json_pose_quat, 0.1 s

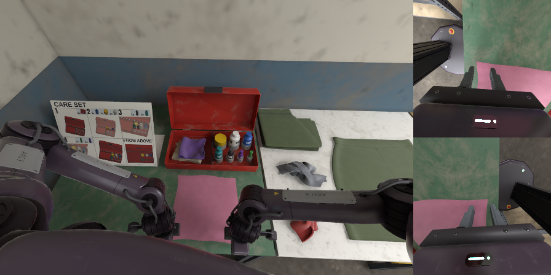R 265 -38 33, 1 1 -100, -97 -26 -1, 36. L 210 185 32, 1 0 -100, 97 26 1, 36. Base. Head 17 52. Camera 127 24 758, 59 18 -79, 30 -96 0
{"right": {"position": [0.265, -0.038, 0.033], "rotation": [0.006, -0.793, 0.609, -0.003], "gripper": 0.036}, "left": {"position": [0.210, 0.185, 0.032], "rotation": [0.004, 0.608, 0.794, 0.003], "gripper": 0.036}, "base": [0.000, 0.000, 0.000], "head": [0.300, 0.902]}

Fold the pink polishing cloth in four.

{"right": {"position": [0.264, -0.040, 0.023], "rotation": [0.009, -0.793, 0.609, -0.004]}, "left": {"position": [0.210, 0.184, 0.023], "rotation": [0.007, 0.608, 0.794, 0.007]}, "head": [0.301, 0.902]}
